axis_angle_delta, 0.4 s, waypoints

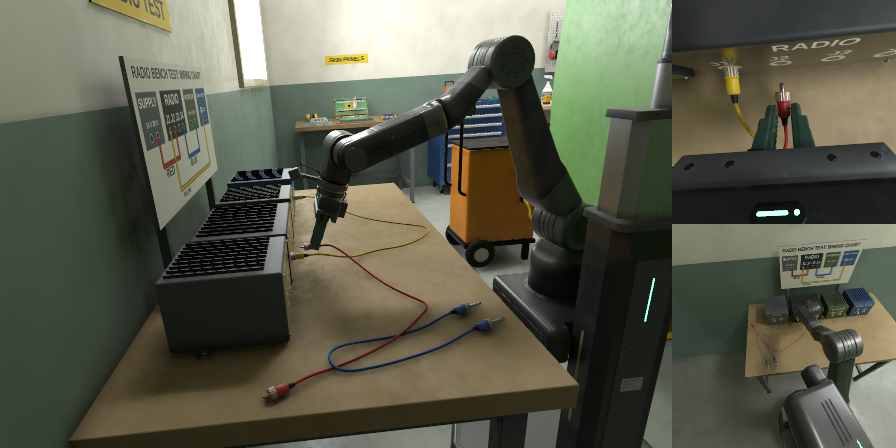R 40 623 59, -1 34 -94, 100 0 -1, 15. Base. Camera -857 632 414, 94 -6 -33, -9 -99 -6

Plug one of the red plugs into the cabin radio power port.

position: 0.0 0.3 0.0; rotation: 1.00 -0.10 -0.02 0.2; gripper: 0.0
base: 0.0 0.0 0.0
